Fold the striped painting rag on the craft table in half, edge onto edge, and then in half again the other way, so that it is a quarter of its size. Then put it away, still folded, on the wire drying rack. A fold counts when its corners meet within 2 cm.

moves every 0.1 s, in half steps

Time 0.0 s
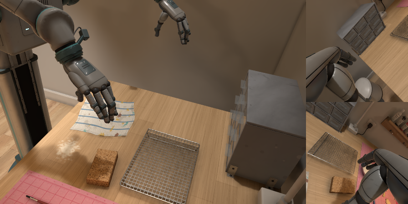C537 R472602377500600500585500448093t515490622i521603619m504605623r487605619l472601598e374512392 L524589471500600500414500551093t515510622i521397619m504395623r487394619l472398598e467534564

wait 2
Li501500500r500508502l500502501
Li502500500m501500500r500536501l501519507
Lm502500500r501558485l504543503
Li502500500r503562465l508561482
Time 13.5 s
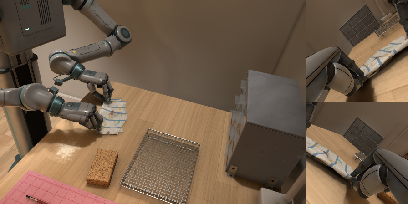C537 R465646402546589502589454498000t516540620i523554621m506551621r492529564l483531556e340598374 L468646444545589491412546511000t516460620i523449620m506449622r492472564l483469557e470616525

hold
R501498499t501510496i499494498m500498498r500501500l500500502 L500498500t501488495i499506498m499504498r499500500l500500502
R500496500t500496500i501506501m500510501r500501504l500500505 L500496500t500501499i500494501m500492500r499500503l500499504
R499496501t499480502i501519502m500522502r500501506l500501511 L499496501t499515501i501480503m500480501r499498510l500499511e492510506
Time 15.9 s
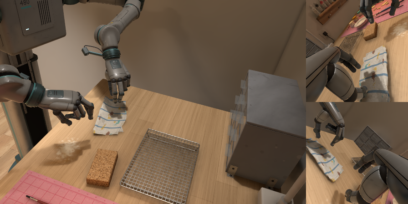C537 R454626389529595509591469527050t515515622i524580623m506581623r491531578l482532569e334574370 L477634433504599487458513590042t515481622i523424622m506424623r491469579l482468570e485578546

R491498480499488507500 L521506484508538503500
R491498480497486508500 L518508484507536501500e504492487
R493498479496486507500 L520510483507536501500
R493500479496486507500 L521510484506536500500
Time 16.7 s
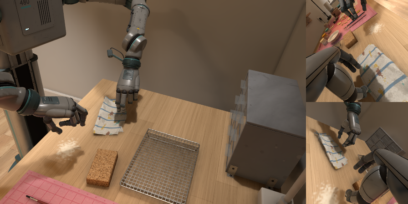C537 R450625380518598510586480546050t515515622i524580623m506581623r491531578l482532569e337575369 L486638427499600498513502599042t515481622i523424622m506424623r491469579l482468570e487574537

R493502479496488507500 L517510486504534499500
R496500487496492504500 L511506491503522500500
L503502497501508499500
R499500501500500500500
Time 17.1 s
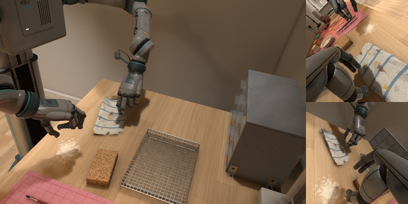C537 R449626378515599509584483551050t515515622i524580623m506581623r491531578l482532569e338575369 L487640425500600500526500597042t515481622i523424622m506424623r491469579l482468570e487576532

hold
R500500500 L500502500500498503500
L500514497500494514500
L499524496502490527500
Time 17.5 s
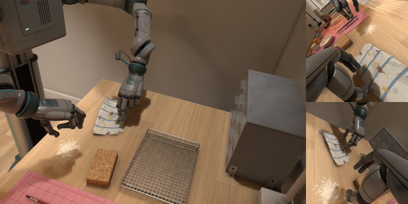C537 R449626378515598509584483551050t515515622i524580623m506581623r491531578l482532569e338575369 L487641425493600500523502597042t515481622i523424622m506424623r491469579l482468570e487577532

L497528494502488530500
L499524496500490525500
L499518496500494517500
L499512499500496508500
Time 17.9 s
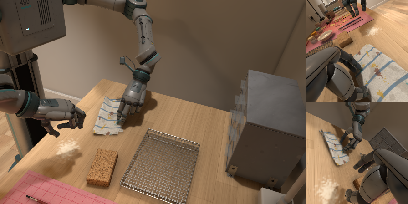C537 R449626378515599509584483551050t515515622i524580623m506581623r491531578l482532569e338575369 L486646424476597499516504599042t515481622i523424622m506424623r491469579l482468570e487582530

L499508501
L500506500
L500504500
L500504500
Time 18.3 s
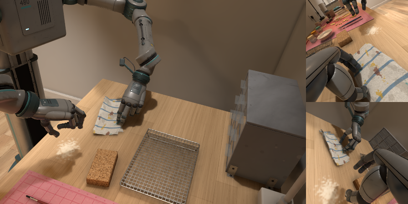C537 R449626378515598509584483551050t515515622i524580623m506581623r491531578l482532569e338575369 L486647424476597499516505599042t515481622i523424622m506424623r491469579l482468570e487583530

L500504500
L497504500
hold
L500504500
hold
